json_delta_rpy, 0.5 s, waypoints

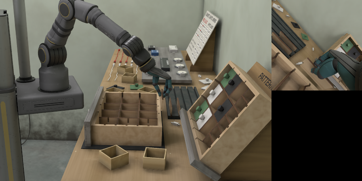R 424 -396 140, 3 -2 -100, 94 -34 4, 0, tips 13 33 103, 18 44 105, 3 45 105. Base. Camera -85 -1601 593, 30 90 -32, 95 -31 1

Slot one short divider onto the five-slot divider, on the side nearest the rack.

{"arm": {"position": {"x": -65.9, "y": -49.5, "z": -2.4}, "rotation": {"roll": -0.7, "pitch": -0.3, "yaw": 0.1}, "thumb": {"thumb_x": 5.9, "thumb_y": 35.0, "thumb_z": -22.0}, "index": {"index_x": -2.8, "index_y": -28.0, "index_z": -18.0}, "middle": {"middle_x": 1.4, "middle_y": -13.5, "middle_z": -7.6}}}
